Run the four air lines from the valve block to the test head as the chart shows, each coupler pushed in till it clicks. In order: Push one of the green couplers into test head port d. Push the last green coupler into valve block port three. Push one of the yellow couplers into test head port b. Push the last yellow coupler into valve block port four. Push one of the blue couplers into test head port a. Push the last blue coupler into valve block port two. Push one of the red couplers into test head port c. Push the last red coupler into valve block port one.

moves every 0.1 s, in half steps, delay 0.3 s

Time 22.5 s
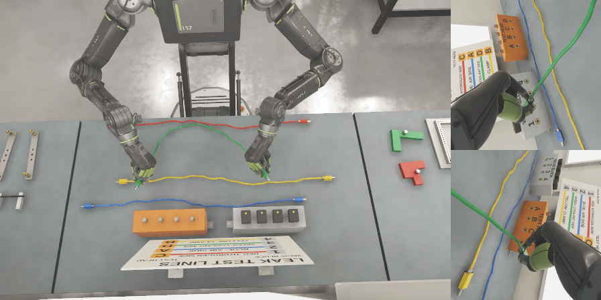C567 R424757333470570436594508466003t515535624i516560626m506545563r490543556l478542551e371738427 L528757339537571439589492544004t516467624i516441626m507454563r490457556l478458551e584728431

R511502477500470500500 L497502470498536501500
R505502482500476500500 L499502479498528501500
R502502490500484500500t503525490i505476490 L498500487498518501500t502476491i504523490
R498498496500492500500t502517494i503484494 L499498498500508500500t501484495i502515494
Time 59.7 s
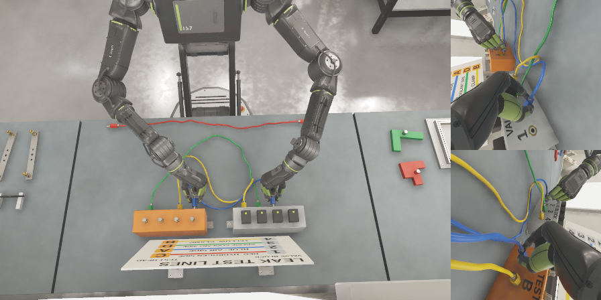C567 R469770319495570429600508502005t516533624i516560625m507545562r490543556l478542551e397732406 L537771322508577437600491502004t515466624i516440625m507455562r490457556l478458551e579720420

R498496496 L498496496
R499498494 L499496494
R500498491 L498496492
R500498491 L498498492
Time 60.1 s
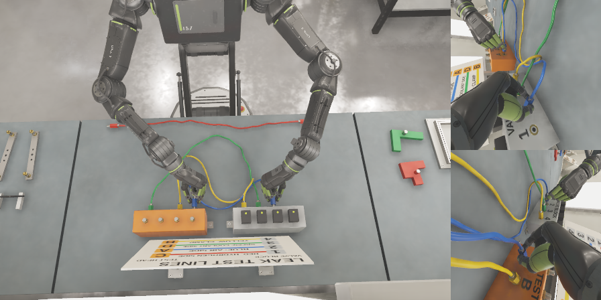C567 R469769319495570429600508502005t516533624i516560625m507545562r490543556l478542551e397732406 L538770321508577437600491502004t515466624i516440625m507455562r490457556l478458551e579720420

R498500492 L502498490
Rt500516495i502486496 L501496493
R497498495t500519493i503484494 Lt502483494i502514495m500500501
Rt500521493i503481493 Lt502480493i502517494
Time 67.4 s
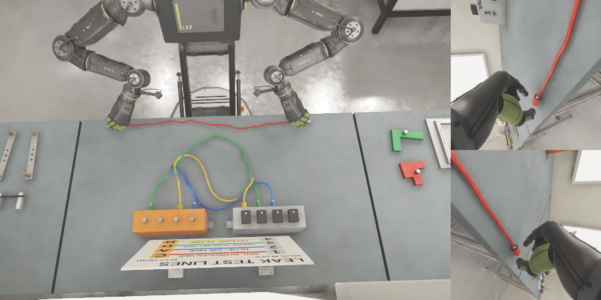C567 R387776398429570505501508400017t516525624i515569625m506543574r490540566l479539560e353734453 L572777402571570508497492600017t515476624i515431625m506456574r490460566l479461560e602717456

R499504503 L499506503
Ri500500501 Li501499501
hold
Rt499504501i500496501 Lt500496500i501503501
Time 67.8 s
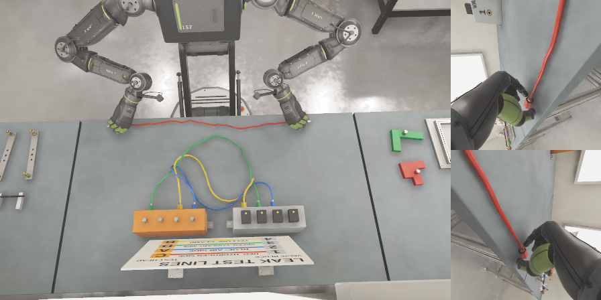C567 R387781398429570504501507400017t516525624i515569625m506543574r490540566l479539560e354735454 L572781402571570507497493600017t515476624i515432625m506456574r490460566l479461560e602719456

Ri501495500 Li501504500
Rt500504500i501494500 Li501505500
Rt500506500i501492500 Lt500497500i501506500
Rt500506500 Lt500497500
Ri501491499 Li501506500
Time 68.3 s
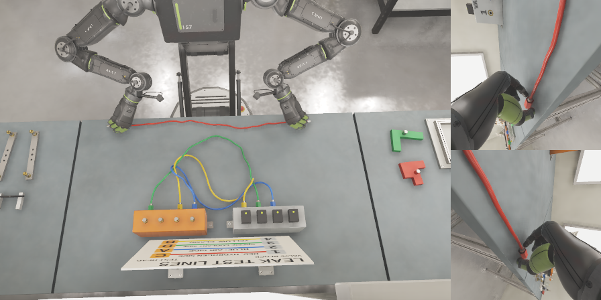C567 R388780398429570504501507400015t515526624i514568626m506543574r490540566l479539560e354735454 L572781402571571507497494600015t515474624i515432625m506456574r490460566l479461560e602719456

Rt500505500i502489499 Lt499497500i501508499
Rt501506498i502489497 Lt499497500i501508499
Rt502517494i504480493m500500498r500500498l500500498 Li501509499
Rt503527489i505471487m501500497r500500497l501500497 Lt500497500i501509499
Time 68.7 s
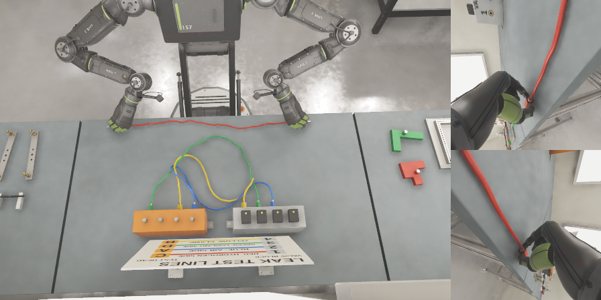C567 R388780398429570504501506400007t515532625i515564627m506543574r490540566l479539560e354735454 L572781402571571506497494600010t516470624i515434626m506456574r490460566l479461560e602719456

Rt504529487i506470486 Lt500501500i501507499
Rt503529488i505469486m500500497r500500497l501501497 Lt501491497i502515495m500500499r500500499l500499499
Rm500500497r500500497 Lt502480493i504525490m500500497r500500497l501500497
Rt503528488m500500497l500500498 Lt503473489i506531486
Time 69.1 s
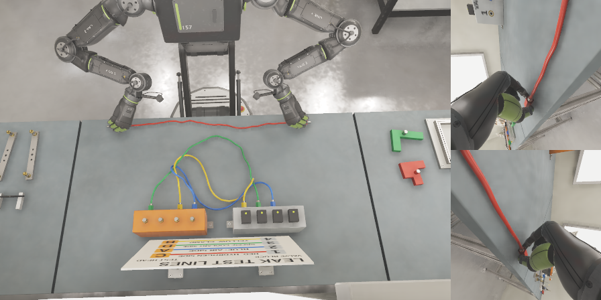C567 R387780398429570504501506400004t515534625i516561626m506543573r490540565l479539559e354735454 L572781401571570506497494600007t515468624i515436627m506456574r490460566l479461560e602719456

Rm500500497r500500497l500500498 Lm500500497r500500497l501500497
Lt503473489m500500497r500500497l501500497
Rm500500497r500501497l500501498 Lt503474489m500500497
Lm500500497r500500497l500500498
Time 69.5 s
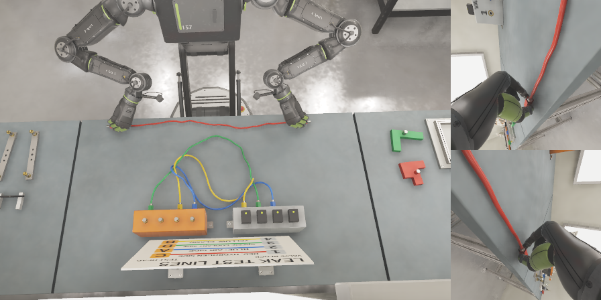C567 R387780398429570504501506400003t516535624i515561626m506544569r490540561l479540555e354735454 L572781402571570506497494600004t515467624i515440626m506456573r490460564l479461558e602719456

Rm500500497r500501498l500501498 Lm500500497r499500497l500500498
R502502504 L500502504
R507484497m500501498r499501498l500501499 L498486496m500500497r500499498l500499498
R514462487502496499500 L496464487503502501500
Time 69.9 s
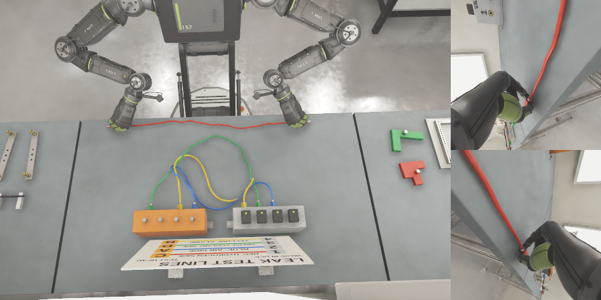C567 R387780398429570504501507400003t516535624i515561626m507544566r490541558l479540553e354735454 L572781402571570507497494600003t515466624i515440626m507456569r491460561l480461555e602719456

R523444474500484500500t502525490i505473488m500501499r499501499l500501499 L491444473500516500500t503477491i505525489m500500497r500499498
R531440467500472500500t500517494i502481493m500501499r500501499 L486440467500530500500t501485495i503517494m500500497r499499498l500499499
R536442460500466500500t500513496i503485495e495476471 L484444461501536502500t500489496i502514495m500499498
R541448456499464498500t500515495i503483494e499478470 L483448455501536502500t500487496i503515495r500498499l500499499
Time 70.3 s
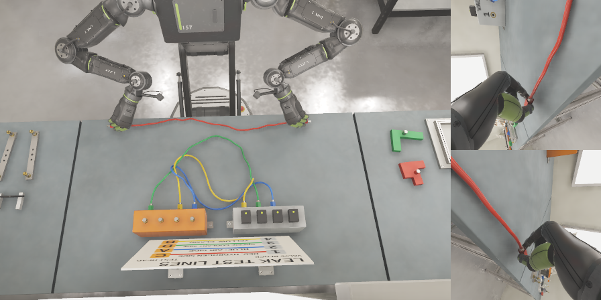C567 R389775396429570503504508400003t516535624i516560626m507545563r490542556l478541551e354735452 L572776400570571506499492600003t516466624i516440626m507456565r491460558l479460552e602718456

R545456450502462499500t500518493i503480493r500501500 L482454449500536500500t500484494i503518493l500499499
R549462445502462499500t501522492i504478491 L481460442500536500500t501480493i504520492
R553466439499464498500t501524490i505475489 L479466439500536500500t501477492i504523491
R555470438499464498500t502527489i505473488 L478470435500536500500t501475490i504525489r499499500
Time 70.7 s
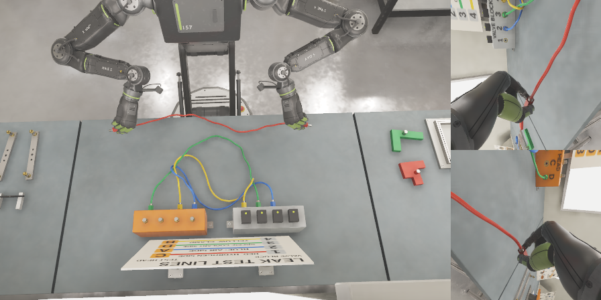C567 R396765387430570487525508403005t516534625i516560626m507546563r490543556l478542551e354731446 L569766391570571491521492597005t516467624i516440626m507455563r490459556l478459551e604712457

R556474436499464498500t502529487i503471486 L477476433498536501500t502473488i504527487e499486485
R556478433499464498500t503530487 L479478433499536503500i505528487
R558484432498462501500 L478482431501538502500t502473489
R556488433498462501500t503529487 L478486431500538500500
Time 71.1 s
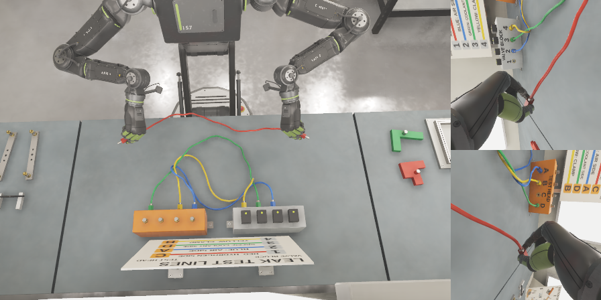C567 R409757371437571467553508416004t516534625i516559626m507545562r490543556l478542551e358731438 L563758375565571471549491587004t516466624i517441626m507455563r490457556l478458550e604709456

R556492431499464498500 L480490430498536501500
R554494432499464498500 L480494430499536503500
R550498434499462498500 L480498432501536502500
R547502435499462498500 L481500434500538500500
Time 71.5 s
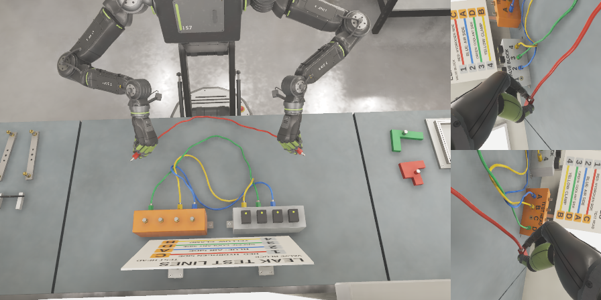C567 R422754355448570451574509433004t516534624i516559626m507545562r490543556l478542551e363731430 L558755359554571455571490570004t516466624i516441626m507455563r490457556l478458550e603708451

R543506437499464498500 L483502437498538501500
R540508441500464500500 L487504440498536501500
R533510444502462499500 L488508443500536500500
R527514449502462499500 L490510447500536500500
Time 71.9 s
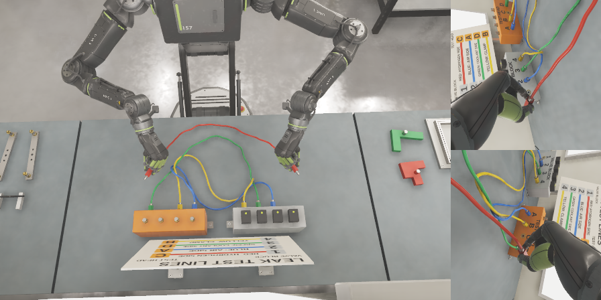C567 R434754340463570439589508455004t516534624i516560626m507545562r490543556l478542551e369730423 L554756343539572443587491548004t516466624i516441626m507455563r490457556l478458550e600708443

R520516455499462498500 L493512452500536500500
R514516460499464498500 L496510460498536501500
R506510471499470498500 L496510473498532501500t501476490i504525489
R500508482499478498500 L497508484497524499500t500483494i503518493
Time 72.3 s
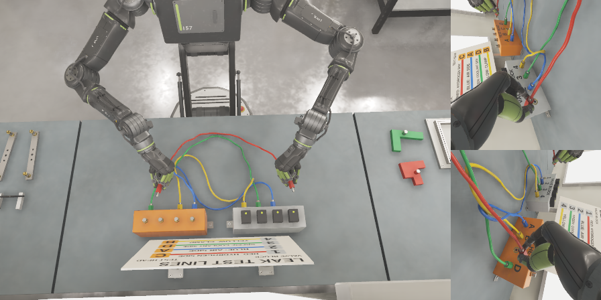C567 R441757327481571432598509481004t516534624i516560626m507545562r490543556l478542551e374727416 L551758330523572435597491524004t516466624i516441626m507455563r490457556l478458550e595708434

R499502494499488498500t501525490i505474489 L497504493499512498500t500488496i502513496m500500499
R500498500t499517494i503482494 L499498498500504500500
R499498503t498514495i502486495 L499496503i501513496
Li501514495
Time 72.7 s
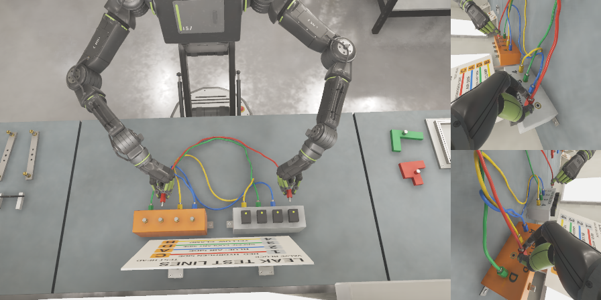C567 R443760321495571430600508501004t517534624i516560626m507545562r490543556l478542551e377725413 L550761324509572431600491504004t516467624i517440626m507455563r490457556l478458550e589713428

hold
hold
hold
R497500504 L497498504
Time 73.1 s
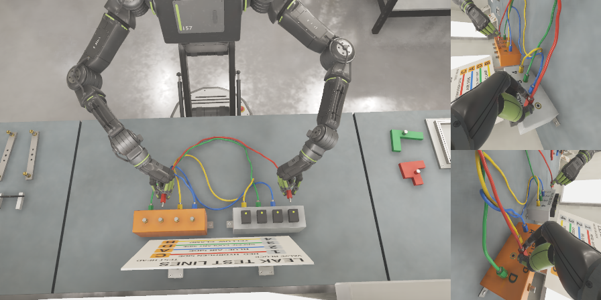C567 R443760321496571429600507501004t516534624i515561626m507545562r490543556l478542551e377725412 L550761324508572431600491503004t516466624i515440626m507455562r490457556l478458550e589713427

hold
hold
hold
hold
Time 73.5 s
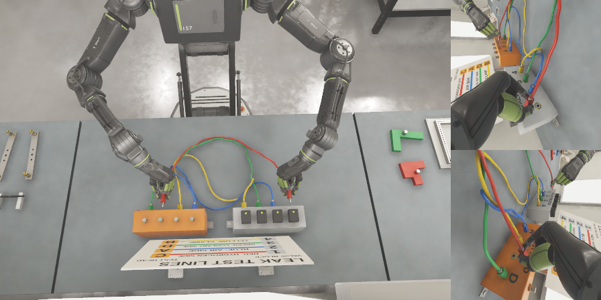C567 R443760321496571430600507501004t516534624i515561626m507545562r490543556l478542551e377725413 L550761324509572431600491503004t516467624i515440626m507455562r490457556l478458550e589713427

hold
hold
hold
hold
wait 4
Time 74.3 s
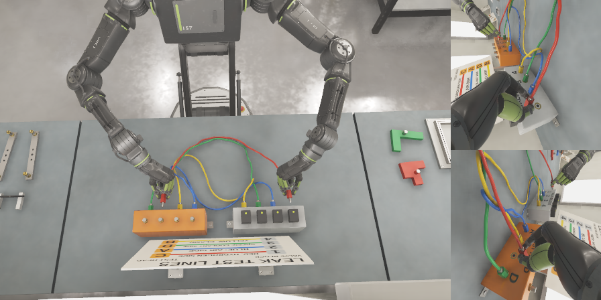C567 R443760321496571430600507501004t516534624i515561626m507545562r490543556l478542551e377725413 L550761324509572431600491503004t516467624i515440626m507455562r490457556l478458550e589713427

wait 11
Lt499487496m500500501
R498504501501498502500 L498504501
R500518500 L497518499502502499500e489502487
R501530497503498501500 L498530496504502500500
R500536496504498500500 L499532494504504500500
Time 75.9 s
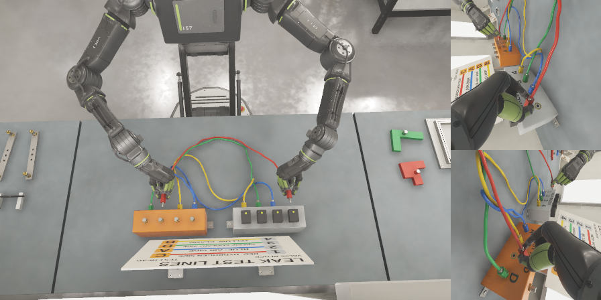C567 R443760321496571430600507501004t516534624i515561626m507545562r490543556l478542551e377725413 L550761324509572431600491503004t516467624i515440626m507455562r490457556l478458550e589713427

R499532494504496500500 L498530492506504499500
R500522496504496500500 L500522491506502499500
R498512496 L499510494504502500500
L499502498
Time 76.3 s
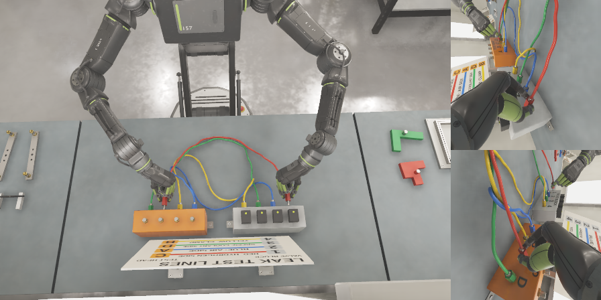C567 R443766320496572431600508503004t516534624i515561626m507545562r490543556l478542551e379727412 L550767323507574433600491501004t515467624i515440626m507455563r490457556l478458550e586715425

hold
hold
hold
R498496501 L498496501
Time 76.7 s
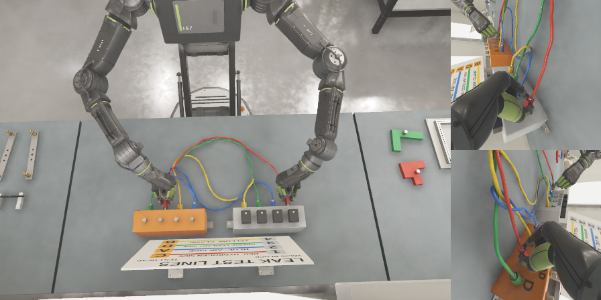C567 R443770319497574432600508505004t516534624i515561626m507545562r490543556l478542551e382728411 L550771321506576436600491499004t515467624i515440626m507455563r490457556l478458550e583717422

R498494501 L498496496
R500494500 L499496494
R499496498 L498496492
R499496494 L498496492
R500498491 L500498491
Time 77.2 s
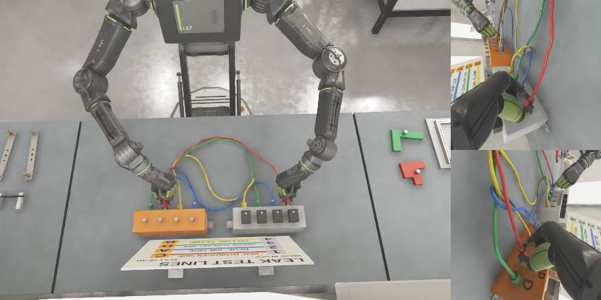C567 R443769319497574432600508505004t516534624i515561626m507545562r490543556l478542551e382728411 L550770321506576436600491500004t515467624i516440626m507455563r490457556l478458550e582717422

R500498491
R497498490 L501496497t500484495i503516495
Lt500481493i503518493
R498498496500500500500t499516495i503481494 Lt500479492i503521492
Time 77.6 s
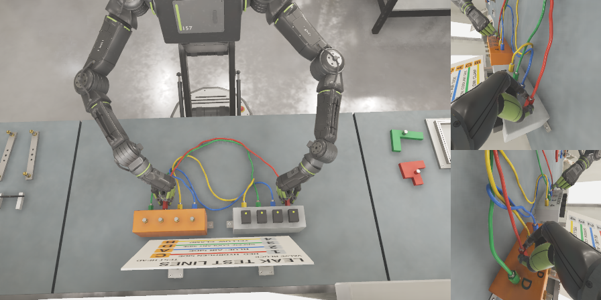C567 R443769317497574432600508505004t516534624i515561626m507545562r490543556l478542551e383728410 L550770319506576436600491499004t515467624i516440626m507455563r490457556l478458550e580717420

Rt499519493i504478492 Lt501477491i504524490
Rt500522492i505476490 Lt501475489i505527488
Rt501528488i506470486 Lt502469486i506532484
R496498491t503537481i508462479 L501498493t503465482i508536480
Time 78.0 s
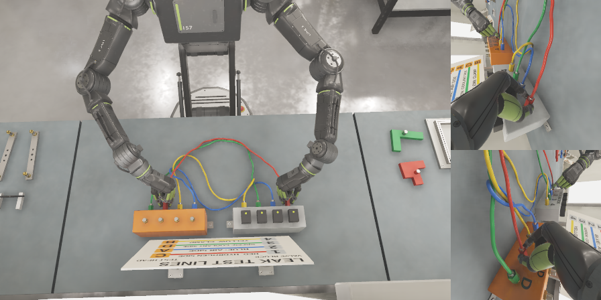C567 R443769316497574433600508505004t516534624i515561626m507545562r490543556l478542551e384728410 L550770319506576436600491499003t516466624i515440626m507455563r490457556l478458550e580717420

R495498485t503538480 L502498486i507537479
R493496481i508462478 L504496480
R493496481 L505496482
R494496478 L506496480
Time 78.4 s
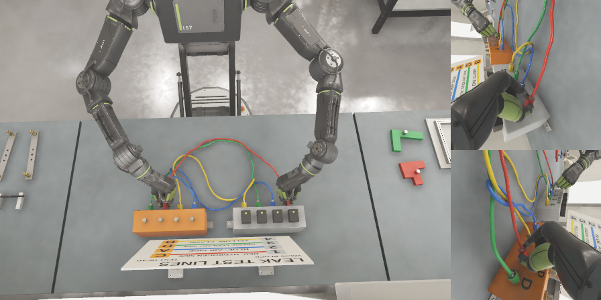C567 R443769316497574433600508505004t516534624i515560626m507545562r490543556l478542551e385727409 L550770319506576436600491499003t516465623i516440626m507455563r490457556l478458550e579717419

R493496477 L505498478
R492498475t501536482i507461478 L507498477497498499500
R491500476t503536481i508460477 L508500480
Lt503467483i507539478
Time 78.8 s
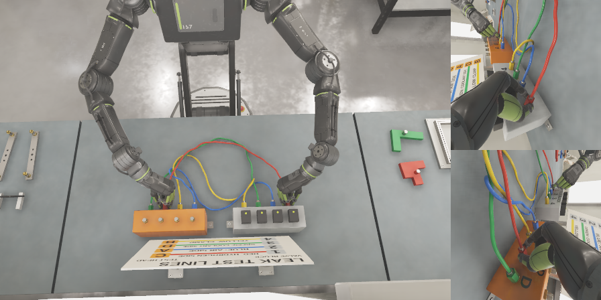C567 R443769314498575433600508506002t517536624i516560626m507545562r490543556l478542551e387727408 L550770317506577436600492499002t516464623i516440626m507455563r490457556l478458550e576717416

R491498482 L507500483
hold
hold
R496498491 L503500492
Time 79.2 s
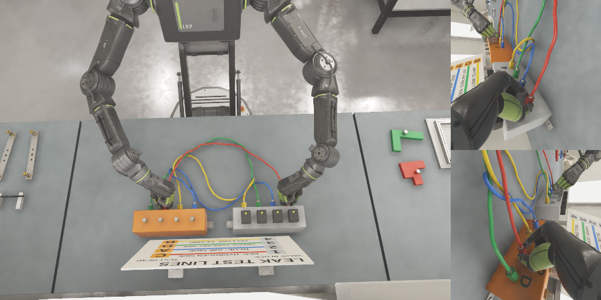C567 R443769313498574433599508506002t518536624i516561626m507545562r490543556l478542551e388727407 L551770316505577436600492498001t517463623i516439626m507455563r490457556l478458550e574717415

R499498498e488494503 L498500501
R500498504 L495500504
R499498507 L495500509
R499496507
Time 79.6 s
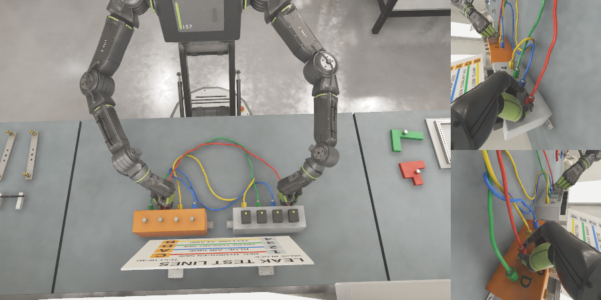C567 R443769313498574433599508506002t518536624i516561626m507545562r490543556l478542551e388727407 L550770316506576436600491499002t517464623i516439626m507455563r490457556l478458550e575717416

L496498506
hold
hold
R499496503t501520493i504478492 L496498502t502482493i503521492
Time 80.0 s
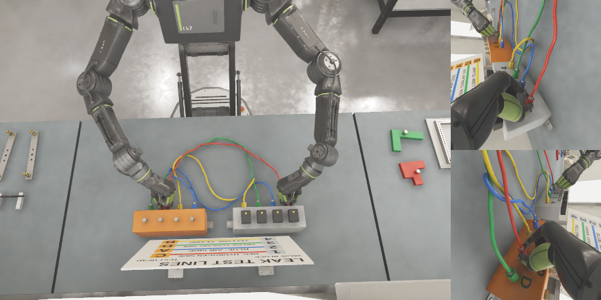C567 R443770314497574433600508505003t517536624i515560626m507545562r490543556l478542551e386727408 L550770316507576435600491500002t516464623i516440626m507455563r490457556l478458550e578717418

R499498498t501500500i500499500 L499498498t501500500i501500500
Rt500498500i499502500 Lt500502500i500498500
R497498499t500497499i499504499 Lt500503500i500496500
R498498501t499491500i499509499m500500502r500499502l500499501 L500496500t499510500i499490499m500500502r500501502l500501501
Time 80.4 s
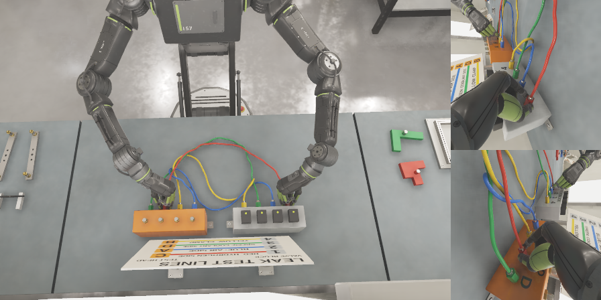C567 R443769314497574433600508505003t517535624i516560626m507545562r490543556l478542551e385727408 L550770316506576435600491499003t516465623i515439626m507455563r490457556l478458550e578717418

R499494503t499487500i500513499m500498506r500496504l501497503 L499494503t499514501i499487499m500502506r500500504l501502505
R498488510t499490500i500509499m500499504r500499505l500499504 L500486509t500511501i500492500m500501504r500501505l500501504
R498480514t499495500i500503500m500498508r500499503l500499503 L500478513t500505501i500498500m500500506r501503505l501502504
R497464521i500499500m500500506r500501505l500499506 L500464522m499500506r500503504l500501504
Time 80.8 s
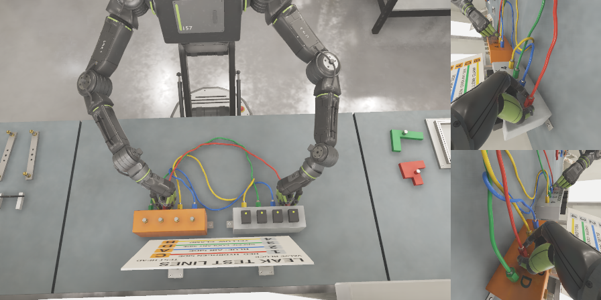C567 R443769313497574433600508505013t516528624i515567626m507545564r490543557l478541551e386727408 L550770316506576435600491499013t515472623i515432626m507455564r490458557l478459551e577717417

R496450529m500500506 L500450531t500499500r500502503l501501504e533476522
R490436543l501500504 L506436544m500500503r500500502l500499503e545464534
R485426556r500500502 L508426558m500500502r500500502l501500502e551458542
R477426567 L513426569
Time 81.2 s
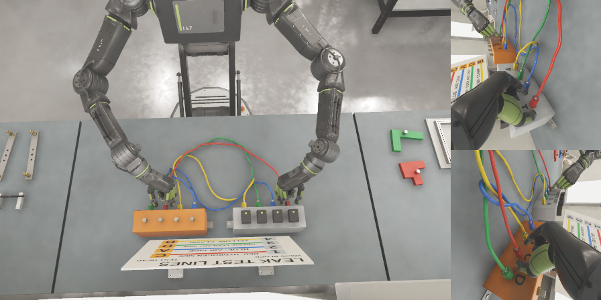C567 R443764316497574432600508505023t515521624i515573625m507543572r490541563l478539557e383725409 L550765319507576435600491500023t515480625i515427626m506456572r490460563l478461557e580715420

R473434573r500499501 L517432576r500499501
R470442576r500499501 L520440579r500499501
R469446579502500499500 L523446580
R466450581 L526452583
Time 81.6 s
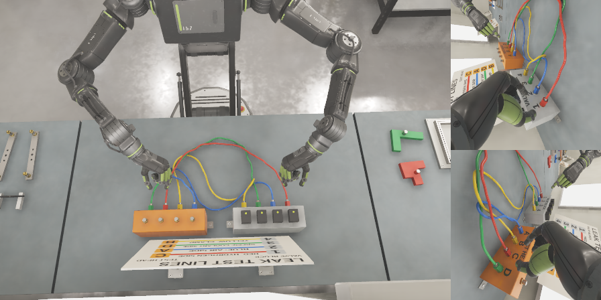C567 R440749329497573432600508505023t515521624i515573625m507544574r490541565l479539560e372720414 L553750331507576435600491500022t515479624i515427626m506457574r490460565l479461560e592707430

R465458579e447470552 L526456583
R470468568e459472544 L522466569
R477478549 L516476552
R487488524 L509488527
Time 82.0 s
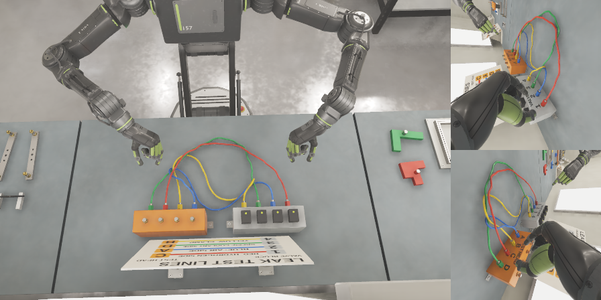C567 R434740344497574432600508505023t515521624i515573625m507544574r490540566l479539560e360715424 L558741346507576435600491500022t515479624i515427626m506457574r490460566l479461560e602702446

R496496506
hold
hold
hold
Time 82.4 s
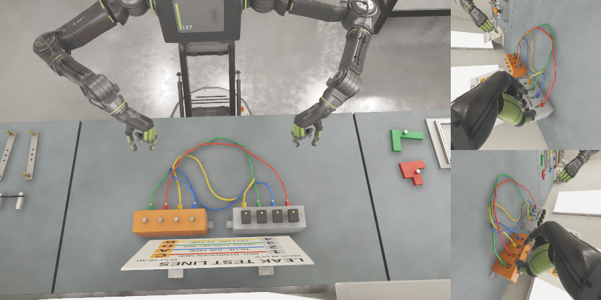C567 R430735354497574432600508505023t515521624i515573625m507544574r490540566l479539560e353710432 L561735358507576435600491500022t515479624i515427626m506457574r490460566l479461560e606699456

L500496504
hold
hold
hold
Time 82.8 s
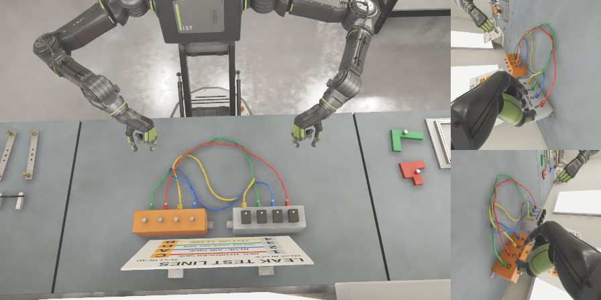C567 R430735354497574433600508505023t515521624i515573625m507544574r490540566l479539560e353710432 L561736358507576435600491500022t515479624i515427626m506457574r490460566l479461560e606699456

hold
R499498503
hold
hold
hold
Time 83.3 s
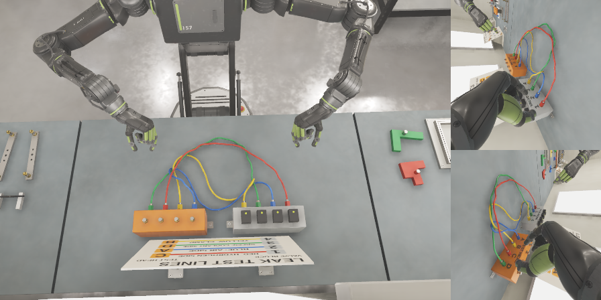C567 R430735354497574433600508505023t515521624i515573625m507544574r490540566l479539560e353710432 L562736358507576435600491500022t515479624i515427626m506457574r490460566l479461560e606699456

hold
hold
hold
hold
